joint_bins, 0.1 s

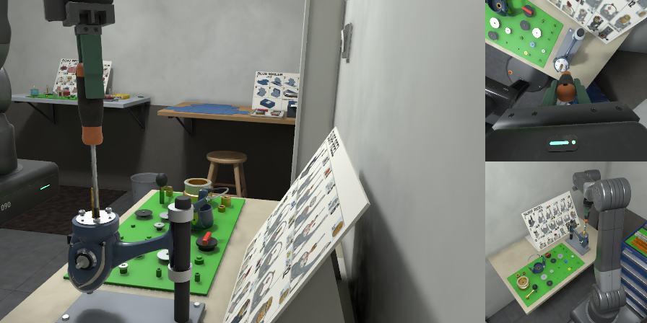R joints 28 30 73 2 76 -63, 487 -288 329, 3 2 -100, 58 -81 0, 31. Torso joints 471. Base. Camera 747 -768 373, -13 96 -25, 99 15 5

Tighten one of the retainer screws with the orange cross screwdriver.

127 128 129 127 127 171 1 128 128 128 128
